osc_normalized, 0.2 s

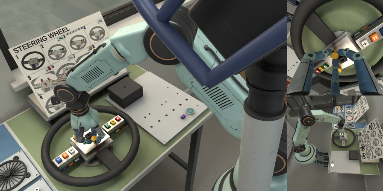R 458 199 94, -4 -8 -100, 97 24 -6, 19, tips 0 -18 147, 14 8 146, -15 9 147. Base. Camera -84 494 823, 51 -53 -68, -75 -66 -5

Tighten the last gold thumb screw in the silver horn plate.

[-0.003, 0.000, -0.001, 0.007, -0.007, 0.000, 0.94, 0.000, 0.000, 0.000, 0.000, 0.000, 0.000, 0.000, 0.000, 0.000, 0.000, 0.000, 0.000]
